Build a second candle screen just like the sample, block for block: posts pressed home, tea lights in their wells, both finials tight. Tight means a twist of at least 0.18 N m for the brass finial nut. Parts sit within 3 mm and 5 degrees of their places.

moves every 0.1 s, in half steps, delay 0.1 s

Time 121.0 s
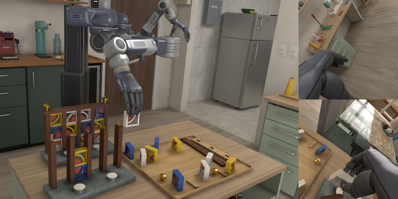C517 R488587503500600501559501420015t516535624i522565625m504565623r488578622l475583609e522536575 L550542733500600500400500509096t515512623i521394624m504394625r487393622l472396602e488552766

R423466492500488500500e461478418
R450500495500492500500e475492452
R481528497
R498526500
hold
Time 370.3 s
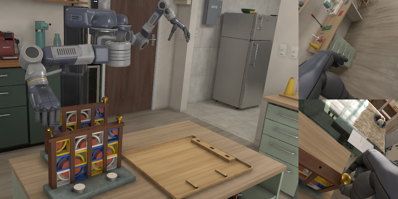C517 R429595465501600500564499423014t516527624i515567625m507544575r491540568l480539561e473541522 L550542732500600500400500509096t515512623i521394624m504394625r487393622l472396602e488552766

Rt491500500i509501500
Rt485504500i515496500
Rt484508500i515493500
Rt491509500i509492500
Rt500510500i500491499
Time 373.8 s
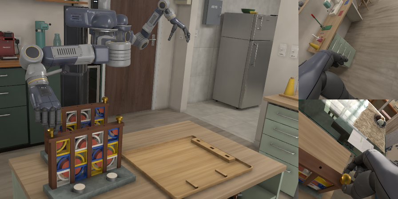C517 R429595465501600500564499423010t511529625i518564626m507544575r491540568l480539561e473541522 L550542732500600500400500509096t515512623i521394624m504394625r487393622l472396602e488552766

Rt505500499i497502500
Rt504497499i499505500
Rt502496500i499505500
Rt497498500i504504500
Rt489501500i510500500
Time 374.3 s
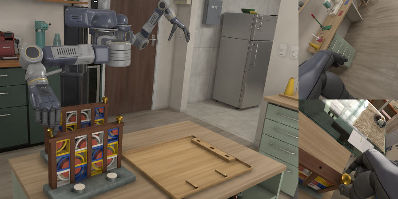C517 R429595465501600500564499423016t516525624i515569625m507544575r491540568l480539561e473541522 L550542732500600500400500509096t515512623i521394624m504394625r487393622l472396602e488552766

Rt484505500i515495500
Rt485508500i514492500
Rt493509500i507492500
Rt502511499i499490498
Rt508512499i493488497
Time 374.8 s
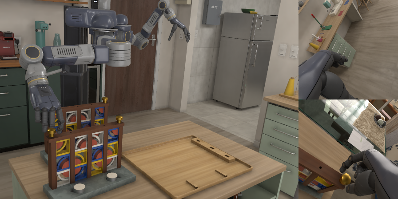C517 R429595465500600500564499423003t500534625i531560625m507544575r491540568l480539561e473541522 L550542732500600500400500509096t515512623i521394624m504394625r487393622l472396602e488552766

Rt511508500
Ri495493498
Rt510506499i495494498
Rt511507498i495494497
Rt512507498i494494497
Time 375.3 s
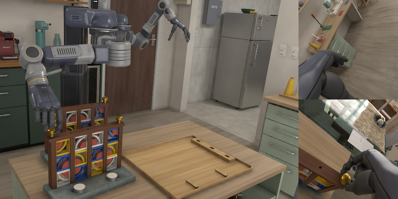C517 R429595465500600500564499423003t503534625i527560626m507544575r491540568l480539561e473541522 L550542732500600500400500509096t515512623i521394624m504394625r487393622l472396602e488552766

Rt512508497i493493496
R498500502t513509497i493492497
Rt512511497i494491497
Rt510512496i496490497
Rt505500499i496501500
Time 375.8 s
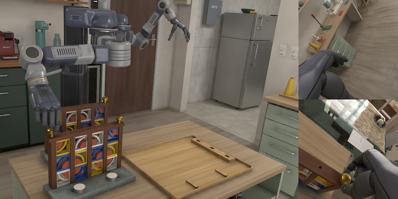C517 R429595465500600500564499423010t512529625i517564625m507544575r491540568l480539561e473541522 L550542732500600500400500509096t515512623i521394624m504394625r487393622l472396602e488552766

Rt503498499i498503500
Rt502496500i499505500
Rt500497500i502504500
Rt493499500i508502500
Rt486503500i513497500
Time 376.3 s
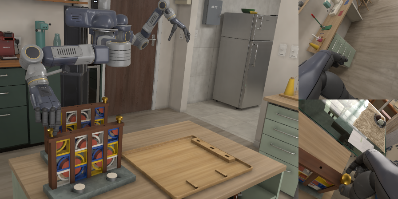C517 R429595465500600500564499423017t515525624i517570625m507544575r491540568l480539561e473541522 L550542732500600500400500509096t515512623i521394624m504394625r487393622l472396602e488552766

Rt484507500i515493500
Rt489509500i510492500
Rt498510500i502491499
Rt506512499i495489498
Rt509512499i493488497
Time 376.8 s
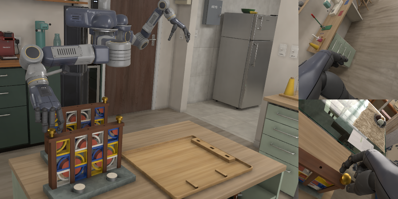C517 R429595465500600500564499423001t500535625i530559625m507544575r491540568l480539561e473541522 L550542732500600500400500509096t515512623i521394624m504394625r487393622l472396602e488552766

Rt510507500i495493498
Rt510506499
Rt511506499i495494497
Rt512506498i494494497
Rt512507498i493494497
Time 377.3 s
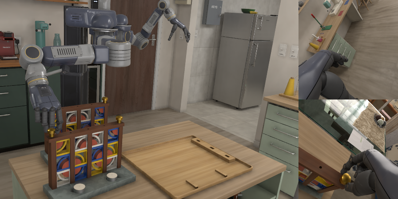C517 R429595465500600500564499423003t504534625i527560625m507544575r491540568l480539561e473541522 L550542732500600500400500509096t515512623i521394624m504394625r487393622l472396602e488552766

Rt513508497i493493497
Rt512510497i493492497
Rt511511497i495490497
Rt509512496i497490497
Rt504499499i497502500
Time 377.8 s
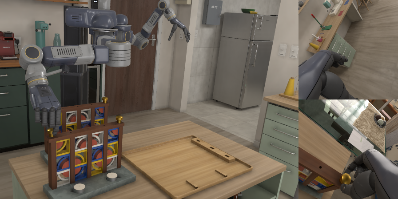C517 R429596465500600500564499423010t513529625i516565626m507544575r491540568l480539561e473541522 L550542732500600500400500509096t515512623i521394624m504394625r487393622l472396602e488552766

Rt503496500i499505500
Rt501496500
Rt495498500i505503500
Rt488501500i511499500
Rt483506500i515495500
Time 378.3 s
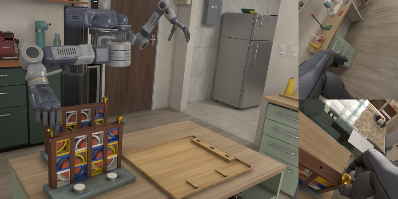C517 R429595465500600500564499423016t514525625i518569626m507544575r491540568l480539561e473541522 L550542732500600500400500509096t515512623i521394624m504394625r487393622l472396602e488552766

Rt486508500i513493500
Rt495509499i506492499
Rt504511499i498490498
Rt509512499i493488497
Rt510507500
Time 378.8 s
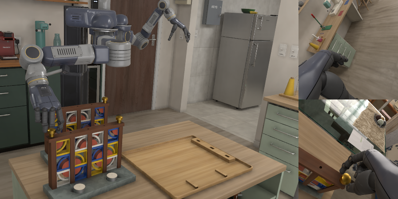C517 R429595465500600500564499423001t501535624i530559625m507544575r491540568l480539561e473541522 L550542732500600500400500509096t515512623i521394624m504394625r487393622l472396602e488552766

Rt510506499i495493498
Rt511506499i495494498
Rt511507498i494494497
Rt512508498i494494497
Rt512509497i493493497
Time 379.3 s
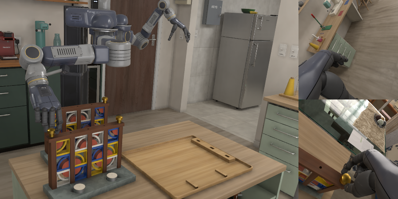C517 R429595465501600500564499423006t505532625i525562625m507544575r491540568l480539561e473541522 L550542732500600500400500509096t515512623i521394624m504394625r487393622l472396602e488552766

Rt512510497i493492497
Rt512511497i494491497
hold
Rt505500499i497501500
Rt503498499i498504500
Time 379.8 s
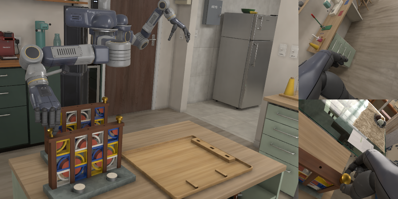C517 R429596465500600500564499423011t515529625i516565625m507544575r491540568l480539561e473541522 L550542732500600500400500509096t515512623i521394624m504394625r487393622l472396602e488552766

Rt502496499i499505500
Rt498497500i502504500
Rt491499500i509501500
Rt485504500i514496500
Rt484508500i515492500
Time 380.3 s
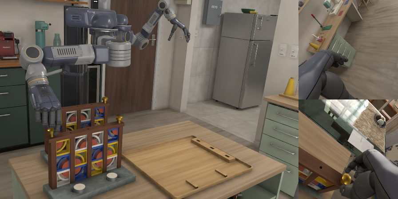C517 R429595465500600500564499423017t511525624i520569626m507544575r491540568l480539561e473541522 L550542732500600500400500509096t515512623i521394624m504394625r487393622l472396602e488552766

Rt491509500i509492500
Rt500510500i500491499
Rt508512499i494489497
Rt509511499i493489497
Rt510507500i495493498
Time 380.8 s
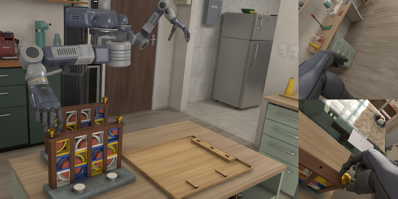C517 R429595465500600500564499423000t501536624i529559625m507544575r491540568l480539561e473541522 L550542732500600500400500509096t515512623i521394624m504394625r487393622l472396602e488552766

Rt510506499
Rt511506499i495494497
Rt511507498i494493497
Rt512508497i493493496
Rt512509497i493492497
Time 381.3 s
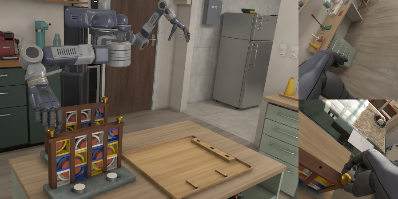C517 R429595465500600500564499423007t506532625i524562626m507544575r491540568l480539561e473541522 L550542732500600500400500509096t515512623i521394624m504394625r487393622l472396602e488552766

Rt512510497i494491497
Rt511511496i495490497
hold
Rt504499500i498502500
Rt502496500i499505500
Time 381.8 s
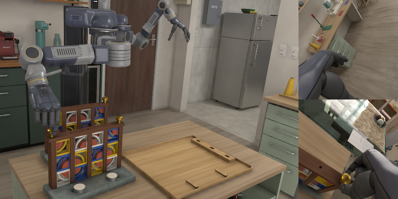C517 R429596465500600500564499423011t516529625i515564625m507544575r491540568l480539561e473541522 L550542732500600500400500509096t515512623i521394624m504394625r487393622l472396602e488552766

Rt500496500i501505500
Rt494498500i506503500
Rt487502500i513499500
Rt483507500i515494500
Rt488509500i512492500
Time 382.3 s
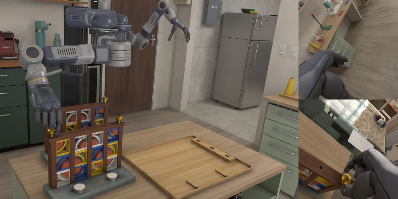C517 R429595465500600500564499423015t508526625i524569626m507544575r491540568l480539561e473541522 L550542732500600500400500509096t515512623i521394624m504394625r487393622l472396602e488552766

Rt496510499i503491499
Rt505511499i496489498
Rt509512499i493488497
Rt511507500i495492498
Rt510506499i495493497
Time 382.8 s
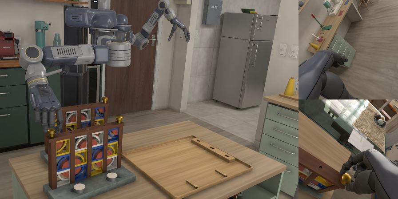C517 R429595465500600500564499423001t501536625i529558625m507544575r491540568l480539561e473541522 L550542732500600500400500509096t515512623i521394624m504394625r487393622l472396602e488552766

Rt511506499i495494497
Rt512507498i494494497
Rt512507498i493494497
Rt513508497i493493497
Rt512510497i493492497
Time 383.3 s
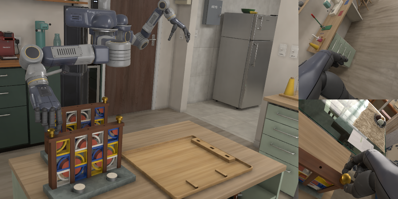C517 R429596465500600500564499423007t506531625i523563625m507544575r491540568l480539561e473541522 L550542732500600500400500509096t515512623i521394624m504394625r487393622l472396602e488552766

Rt511511497
Rt510512496i497490497
Rt505500499i497501500
Rt503497499i498504500
Rt502496500i499505500
